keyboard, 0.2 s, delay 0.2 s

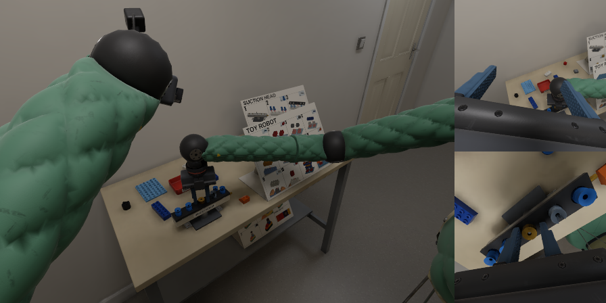R -125 571 629, 0 100 0, 98 0 17, 32. L -175 129 470, -30 35 89, 92 36 17, 110. Base. Camera 660, -3 52 86, 100 6 0

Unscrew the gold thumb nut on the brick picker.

R> w1 e23
